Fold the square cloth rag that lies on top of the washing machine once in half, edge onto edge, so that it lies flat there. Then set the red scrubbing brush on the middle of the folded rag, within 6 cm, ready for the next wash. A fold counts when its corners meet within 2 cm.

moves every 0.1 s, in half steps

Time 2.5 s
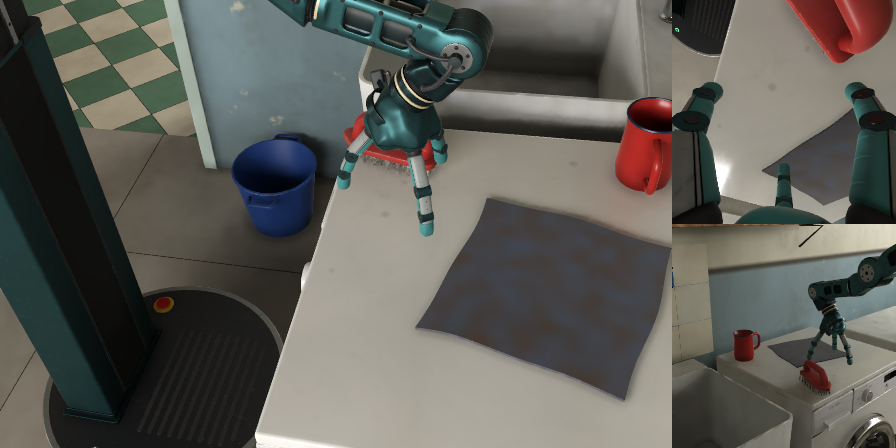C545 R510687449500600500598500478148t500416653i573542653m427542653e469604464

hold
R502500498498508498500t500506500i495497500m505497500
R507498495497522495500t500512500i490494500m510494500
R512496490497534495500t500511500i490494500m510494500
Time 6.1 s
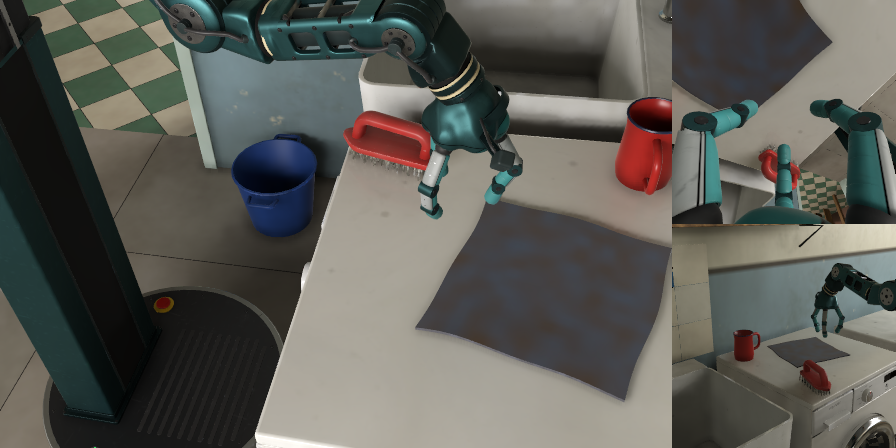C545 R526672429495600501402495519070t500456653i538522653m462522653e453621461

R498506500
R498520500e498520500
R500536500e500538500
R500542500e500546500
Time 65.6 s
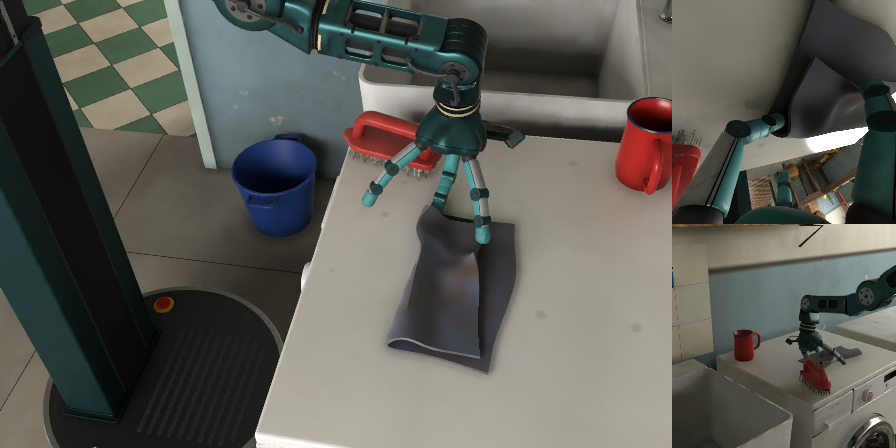C545 R521699448477589460464454419117t500492653i583548647m417548647e467620471

R495500483496488499500
R495500483496488499500
R497500483494488499500
R499500485496490497500
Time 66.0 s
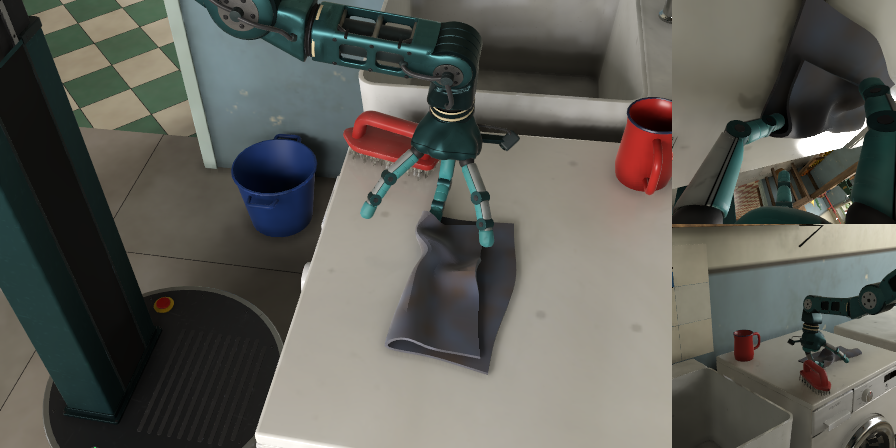C545 R520699445481588456471452417117t500492653i583548647m417548647e464623471

R500500490498492498500
R499500494498496500500
hold
hold
hold
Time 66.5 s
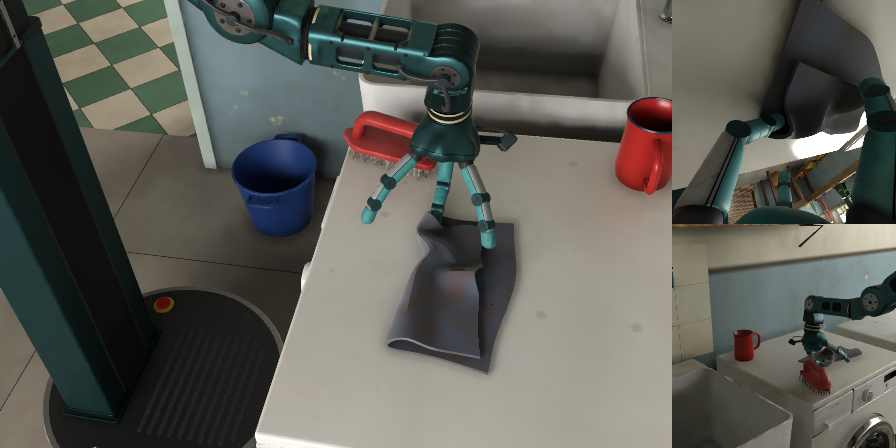C545 R520699443483587454473451417117t500492653i583548647m417548647e463624471

Ri490494505
Ri487493507
Ri483490508
Ri485492506
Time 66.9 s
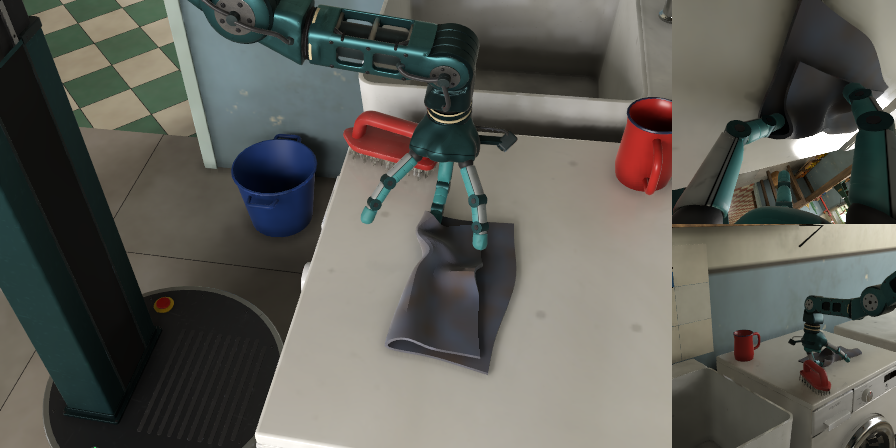C545 R520699443483587454473451417106t500492653i569540655m417548647e463624471

Ri490494503
Ri493496501
Ri495497500
Ri495497500
Ri495497500
Ri495497500
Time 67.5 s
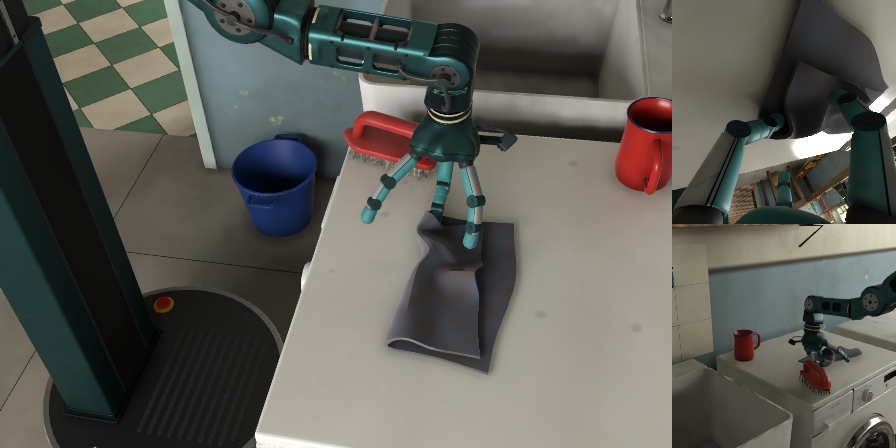C545 R520699443483587454473451417096t500491653i557533657m417548647e463624471

Ri495497499
Ri495497499
Rt500508495i498499498
Ri483490499
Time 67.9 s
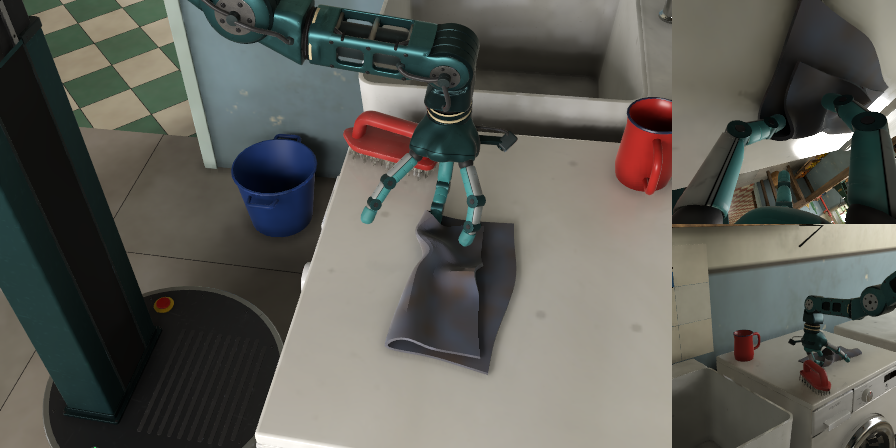C545 R520699443483587454473451417089t500496650i550529655m417548647e463624471

Ri487493501
Ri483490499
Ri484491497
Ri484491497
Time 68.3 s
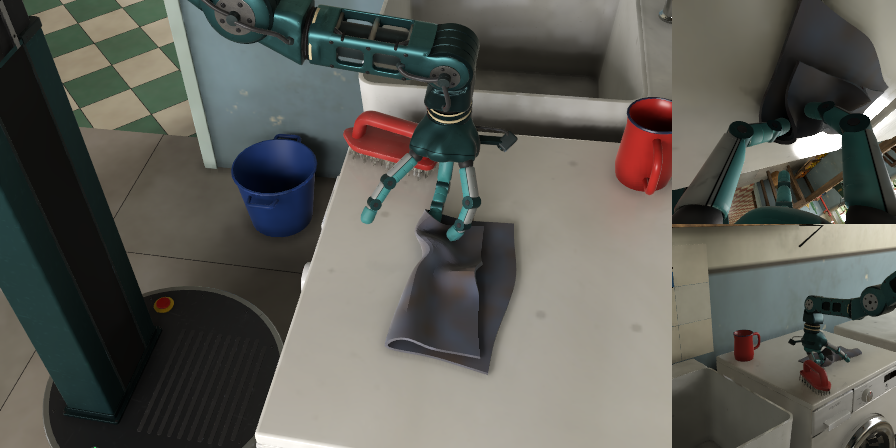C545 R520699443483587454473451417070t500499648i529517654m417548647e463624471

Ri487492497
Ri488493497
Ri488493497
Ri489494497
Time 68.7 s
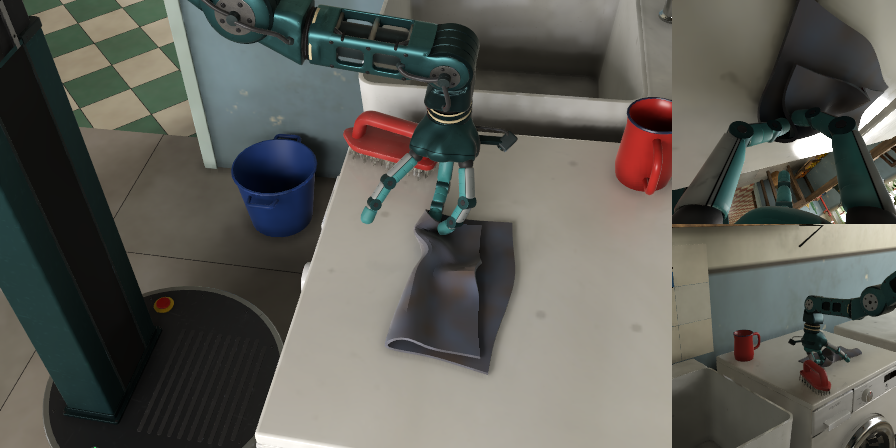C545 R520699443483587454473451417060t500499648i516509651m417548647e463624471

Ri489494497
Ri488493496
Ri488493495
Ri487493494
R500498500i487492494
R502488502499500496500
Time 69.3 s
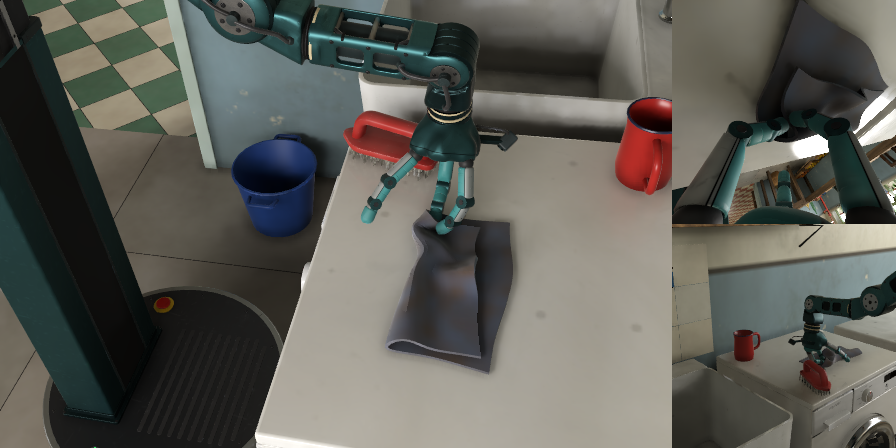C545 R520699443483587454473451417059t500497649i514508652m417548647e463624471

R505478505499500494500i487492493
R511474508498500489500i486492493
R516474510497500487500
R521482508497500487500
